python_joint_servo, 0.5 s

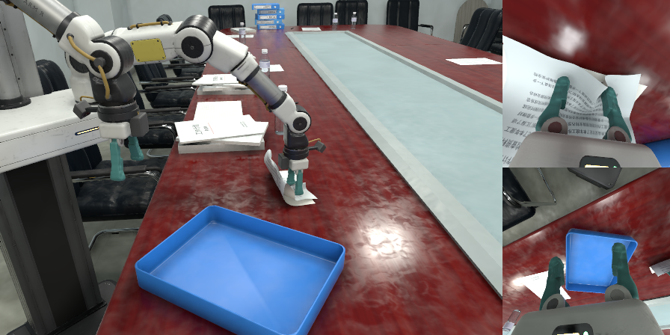R joints -21 26 15 105 -9 50 4, 399 48 230, 0 0 -100, -59 81 0, 72. L joints 31 74 -15 65 21 43 7, 445 506 16, 0 1 -100, 85 -52 0, 48. Torso joints 681. Camera 1015 -258 535, -62 65 -44, 72 69 -2
right.servo_j([-0.373, 0.458, 0.259, 1.831, -0.151, 0.876, 0.074])
right.gripper.move(0.072)
left.servo_j([0.546, 1.292, -0.265, 1.134, 0.374, 0.754, 0.126])
left.gripper.move(0.048)
torso.move(0.681)

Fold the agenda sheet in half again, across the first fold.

right.servo_j([-0.373, 0.458, 0.259, 1.829, -0.151, 0.878, 0.074])
left.servo_j([0.544, 1.301, -0.266, 1.127, 0.372, 0.758, 0.130])
